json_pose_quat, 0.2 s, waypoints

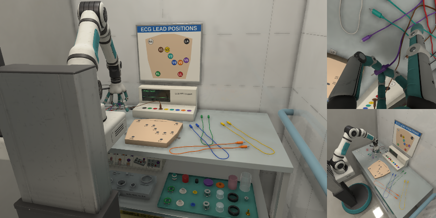R 635 146 107, 5 2 -100, 94 -35 4, 9, tips 0 -13 131, 99 -32 141, 7 10 131, -7 11 131, -100 -32 140. Base. Camera -581 -437 570, 91 22 -35, 23 -97 -3
{"arm": {"position": [0.635, 0.146, 0.107], "rotation": [0.007, 0.822, 0.569, 0.024], "gripper": 0.009, "thumb": [0.000, -0.013, 0.131], "index": [0.099, -0.032, 0.141], "middle": [0.007, 0.010, 0.131], "ring": [-0.007, 0.011, 0.131], "little": [-0.100, -0.032, 0.140]}, "base": [0.000, 0.000, 0.000]}

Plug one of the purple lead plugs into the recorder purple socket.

{"arm": {"position": [0.728, 0.151, 0.147], "rotation": [0.016, 0.756, 0.643, 0.122], "gripper": 0.000, "thumb": [0.000, -0.003, 0.123], "index": [0.101, -0.033, 0.140], "middle": [0.002, 0.002, 0.124], "ring": [-0.002, 0.003, 0.124]}, "base": [0.000, 0.000, -0.001]}
